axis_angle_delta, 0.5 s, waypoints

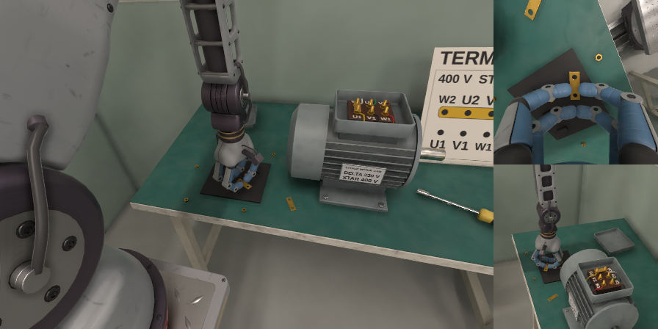R 665 -38 40, 0 0 -100, -87 48 0, 8, tips 18 -13 131, 18 11 131, -18 7 130, -18 -6 130. Base. Camera 225 -214 535, 70 23 -68, 25 -96 -7

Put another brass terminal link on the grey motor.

position: 1.6 -3.9 19.2; rotation: 0.00 -0.01 -1.00 24.9; gripper: 0.0; thumb: 0.0 0.4 -0.2; index: 0.0 -0.5 -0.2; middle: 0.0 -0.2 -0.1; ring: 0.0 0.3 -0.1
base: 0.0 0.0 0.0
